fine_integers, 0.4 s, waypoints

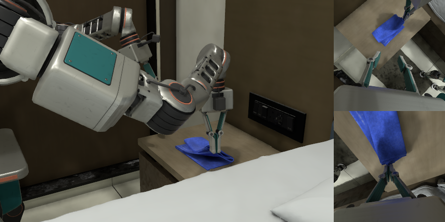R 770 -176 78, -3 -13 -99, 97 -24 0, 1. L 680 54 195, 24 -34 -91, -82 -57 0, 60. Camera 140 -1033 588, 45 82 -35, 88 -48 -1
77045,-17571,7820,23990,18852,-1604,140,67956,5437,19452,25616,-13324,5634,6043

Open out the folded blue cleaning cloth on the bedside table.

76838,-16585,23039,25792,16909,-997,0,66897,3920,19112,24910,-12974,7000,6041
